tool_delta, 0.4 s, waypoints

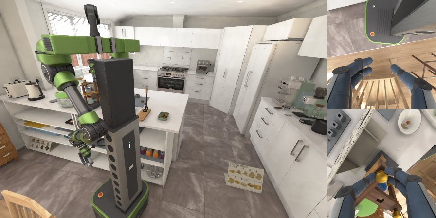R -814 448 1634, 0 100 1, 52 0 -86, 21, tips 0 -21 146, 12 16 147, -12 17 147. L -527 835 737, 0 100 0, 86 0 -51, 40, tips 0 29 145, 12 -28 146, -12 -28 146. Base. Camera 1675, 2 44 90, 100 -4 0

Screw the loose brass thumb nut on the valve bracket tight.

R501501503500500523480t500528486i500479491m500478490 L500500500500500500501t500500500i500501500m500501500 B500500500
